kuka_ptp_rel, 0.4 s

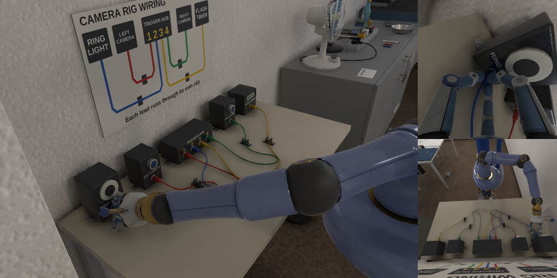R joints -71 82 -55 70 -1 10 135, 692 384 815, 85 -2 -52, 24 -87 42, 12, tips 0 -15 144, 8 4 141, -14 10 145. Torso joints 501. Base. Camera 72 730 1456, 53 -66 -54, -80 -60 -5

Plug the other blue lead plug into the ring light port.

PTP_REL {A1 -2.92, A2 0.93, A3 -1.44, A4 3.77, A5 0.92, A6 -2.54, A7 1.23}
GRIP(31.7)
SET_thumb({thumb_x 0.0, thumb_y -6.3, thumb_z 1.8})
SET_index({index_x 11.0, index_y 6.6, index_z 4.2})
SET_middle({middle_x -2.5, middle_y 0.6, middle_z 0.5})
